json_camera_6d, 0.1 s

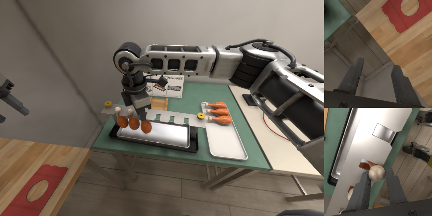R -78 26 411, 0 70 72, 47 63 -62, 25. L -458 20 330, 0 70 72, -85 38 -36, 45. Base. Head -4 46. Camera 503, 0 -70 -72
{"right": {"position": [-0.078, 0.026, 0.411], "rotation": [0.884, -0.336, 0.326, 0.468, 0.634, -0.616], "gripper": 0.025}, "left": {"position": [-0.458, 0.020, 0.330], "rotation": [0.525, 0.609, -0.594, -0.851, 0.377, -0.365], "gripper": 0.045}, "base": [0.000, 0.000, 0.000], "head": [-0.070, 0.801]}

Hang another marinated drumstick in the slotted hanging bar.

{"right": {"position": [-0.076, 0.020, 0.424], "rotation": [0.884, -0.335, 0.326, 0.467, 0.637, -0.613], "gripper": 0.023}, "left": {"position": [-0.458, 0.020, 0.330], "rotation": [0.525, 0.609, -0.594, -0.851, 0.378, -0.365], "gripper": 0.045}, "base": [0.000, 0.000, 0.000], "head": [-0.068, 0.798]}
